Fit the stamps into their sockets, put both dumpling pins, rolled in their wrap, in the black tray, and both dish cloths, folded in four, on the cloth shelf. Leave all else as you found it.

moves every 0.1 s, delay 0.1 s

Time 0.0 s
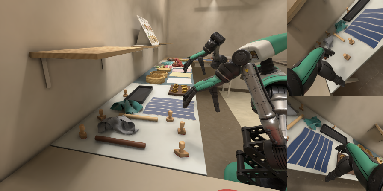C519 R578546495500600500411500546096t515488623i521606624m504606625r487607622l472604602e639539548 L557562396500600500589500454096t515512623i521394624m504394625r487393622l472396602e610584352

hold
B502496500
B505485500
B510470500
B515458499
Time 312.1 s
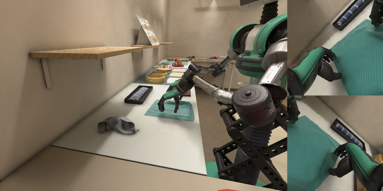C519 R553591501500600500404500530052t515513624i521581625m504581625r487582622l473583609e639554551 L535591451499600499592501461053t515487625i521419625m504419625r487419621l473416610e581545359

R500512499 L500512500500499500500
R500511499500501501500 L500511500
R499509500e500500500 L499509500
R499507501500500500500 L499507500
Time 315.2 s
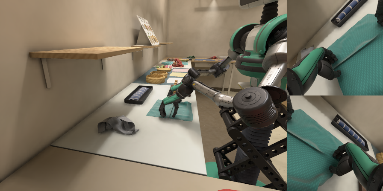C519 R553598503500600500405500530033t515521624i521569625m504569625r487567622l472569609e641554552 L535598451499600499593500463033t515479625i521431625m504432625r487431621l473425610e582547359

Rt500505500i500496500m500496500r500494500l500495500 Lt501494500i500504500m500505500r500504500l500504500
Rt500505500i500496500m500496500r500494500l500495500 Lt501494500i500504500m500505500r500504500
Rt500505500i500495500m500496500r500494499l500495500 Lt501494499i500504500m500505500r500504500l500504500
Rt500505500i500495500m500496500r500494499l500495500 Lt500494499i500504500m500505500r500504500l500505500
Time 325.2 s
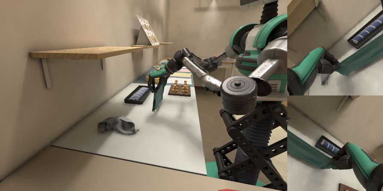C519 R532565509483598506406482530000t514539626i519552626m503550626r488547622l473549609e625544554 L514564457484598506591518464000t515462626i522448626m505450627r487453622l472451609e572540365

R491511502501500503500 L490511502501500503500
R497512500501500503500 L497512500501500503500e503502496
R503512498501500503500 L505513497501500503500
R509511497501500503500 L510513496501500503500
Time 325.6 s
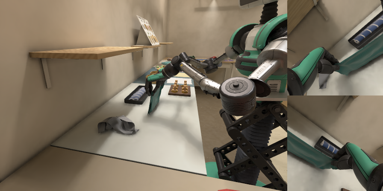C519 R528570509480598507407478530000t514539626i519552626m503550626r488547622l473549609e625546553 L510569458480598507591522464000t515462626i522448626m505450627r487453622l472451609e573541366

R513511497501500503500 L514513496501500503500
R514511496 L514513496501500503500
R515512496500500502500 L514513496501500502500
R516513496501500503500 L515512496501500502500
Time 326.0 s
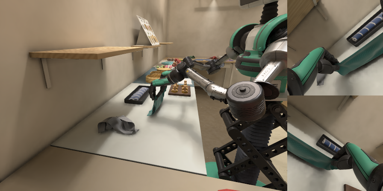C519 R534574508476597508408475530000t514539626i519552626m503550626r488547622l473549609e630548553 L516575456476597509590526464000t515462626i522448626m505450627r487453622l472451609e577544362

R517512496 L515511496
R517511495500500502500 L515511495501500502500
R515512496501500502500 L516511495
R514512496501500502500 L516512495500500501500
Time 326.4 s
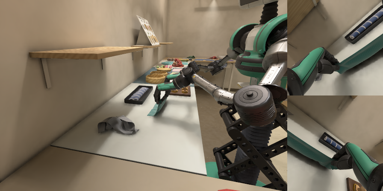C519 R541580506472596509409471529000t514539626i519552626m503550626r488547622l473549609e637550555 L522580454473596510589529465000t515462626i522448626m505450627r487453622l472451609e581546359

R514512496e511499504 L515512496501500502500
R515512497500500501500 L514512496
R515512497501500501500 L515511496500500501500
R515511496501500502500 L515512496500500501500
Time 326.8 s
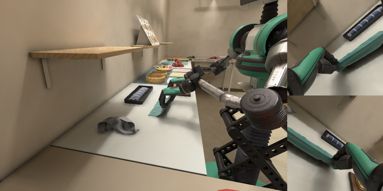C519 R547585504470595510410469529000t514539626i519552626m503550626r488547622l473549609e642550556 L529585453471595511588531465000t515462626i522448626m505450627r487453622l472451609e586547355

R515511496 L515512496501500502500
R515511497500500501500 L514511496e507501494
R514511497 L514511496500500501500e506500494
R513511497500500501500 L513511496
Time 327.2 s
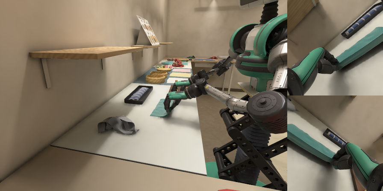C519 R553590503468594510410467529000t514539626i519552626m503550626r488547622l473549609e647551556 L535590451469594512588534465000t515462626i522448626m505450627r487453622l472451609e590548353

R511509497 L511509497
R509508497 L509506498
R507505498 L506504498
R504503499 L503503499
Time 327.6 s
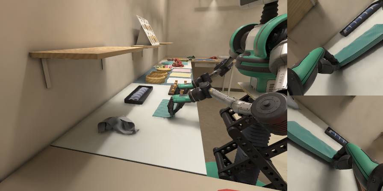C519 R558594502467594510411466529000t514539626i519552626m503550626r488547622l473549609e651552556 L540593450468594512587534465000t515462626i522448626m505450627r487453622l472451609e593549351

R502502499
hold
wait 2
Rt503521491i501487495m502496497r499502500l499502500 L501500500t502478491i498510496m499506496r500498500l500498501
Rt501505497i502502500m501507500r499508500l498510501 Lt501494496i499497499m498494499r500492500l498490502
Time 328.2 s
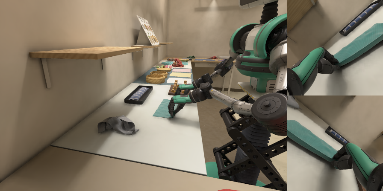C519 R559595501468594510411466529000t514539625i519552626m503550626r488547622l473549609e651552556 L540594450468594512587534465000t515462626i522448626m505450627r487453622l472451609e593549351

Rt501487499i502517500m501518500r499519501l498523501 Lt500512498i499484500m499483499r499480502l499479501
Rt500481500i501521500m500522501r500521500l500524500 Lt500519499i499479499m500479500r500479501l500477500
Rt500478500i501520499m500517500r501515500 Lt500521500i500480499m501485499r501485500l501485499
Rt500488500i500510499m500509499r501510499l501508499 Lt500512500i500490499m500490499r501491499l501493499
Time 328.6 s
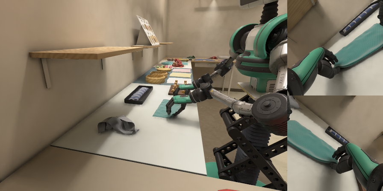C519 R558595501468594510411466529027t515526625i521568626m504568626r487567622l471572610e651552556 L540594450468594512587534465027t515474624i521432626m504432626r487433623l471429610e593549351

Rt500496499r500506500l501503499 Lt500504500i500497500r500494499l501496499
hold
Rr500502500
Lr500499500
R501500500
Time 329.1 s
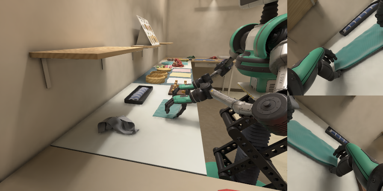C519 R558595501467594510411466529040t515519624i521574625m504574625r487574622l472577609e651552556 L540594450468594512587534465041t515481624i521426625m504426625r487426622l472424609e593549351

R502499500 L502500499
R503499500 L503500499
R504500499 L503500499
R504500498 L503500499
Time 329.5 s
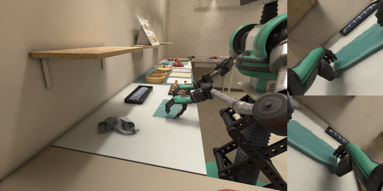C519 R559594501467594510411466529040t515519624i521574625m504574625r488575622l473577609e652552556 L541594449468594512587534465041t515481624i521426625m504426625r487426622l472423609e594549351

R503499498 L503500499
R503499499 L502499499
L502499499
hold
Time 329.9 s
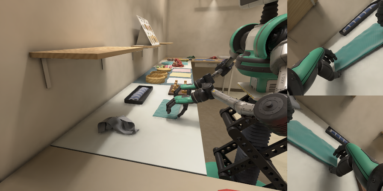C519 R561594501467594510411466529040t515519624i521574625m504574625r488575622l473577609e653552556 L542594449468594512587534465041t515481624i521426625m504426625r487426622l472423609e594549350

L501500500
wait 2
R502499500 L502499500t500503500i500497500m500497500r500496500l500497500
R505498499 L504498499t500508500i500491500m500491500r500491500l501494500
R509496498500500499500 L508497497i500492500
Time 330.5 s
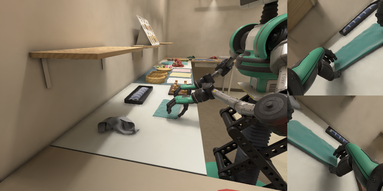C519 R561594501467594510411466529040t515519624i521574625m504574625r488575622l473577609e653552556 L543594449468594512587534465041t515481624i521425625m504425625r487425622l472423609e594549350

R511494498500500498500 L511495496500501499500l500495500
R512489499500499498500 L511489496499503497500l499496500
R511483501499499497500 L508482497498506496500
R508479502499499497500e498489510 L505478499497508495500l500499500
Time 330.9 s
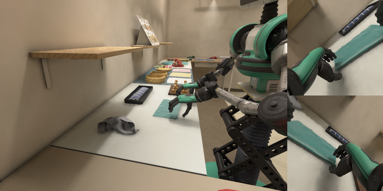C519 R566591500469595510410468528040t515519624i521574625m504574625r488575622l473577609e655550557 L547592448470595512587532463057t515489624i521417625m504417625r487417622l473416609e595547348

R506478502499499497500 L504478501497510495500
R504482503499499497500 L501483504497512496500
R503488503499498498500 L497489507497514496500
R501493505500498498500 L495495509497515497500
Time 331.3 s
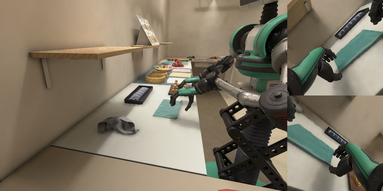C519 R569583501473596508408472528040t515519624i521574625m504574625r488575622l473577609e654546561 L549583448478597511583524449057t515489624i521417625m504417625r487417622l472415609e591541345

R500495506 L494497510498515498500
R499498504500499499500 L494499512498515498500e487491504
L494499512498514498500
R500500500 L496499507499509498500
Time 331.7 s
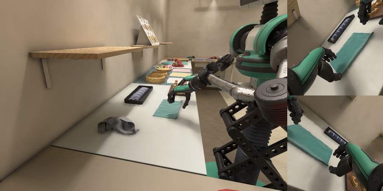C519 R569581503475597507407474525040t515519624i521574625m504574625r488575622l473577609e655543563 L547582453485598511570519431057t515489624i521417625m504417625r487417622l473415609e586537346

hold
hold
hold
R500499501 L499499501500501500500t500502500i500498500m500499500r500498500l500498500
